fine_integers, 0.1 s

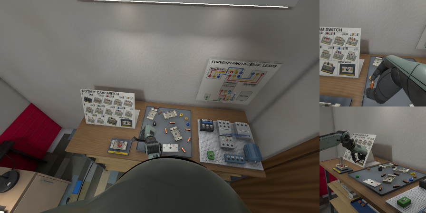R 475 223 106, 8 54 -84, 99 -14 1, 15, tips 20 32 148, 21 78 149, 8 53 79, -13 51 71. Base. Camera 103 15 953, 60 13 -79, 21 -98 0
47490,22288,10557,-20460,-17715,-6074,1451,1981,3210,14808,2062,7848,14944,848,5294,7921,-1349,5074,7065,0,0,0

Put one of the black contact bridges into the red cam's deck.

45795,25425,12684,-19460,-18467,-5859,0,2045,3761,14703,2143,7275,14855,847,5388,7718,-1346,5126,6863,-2,0,0
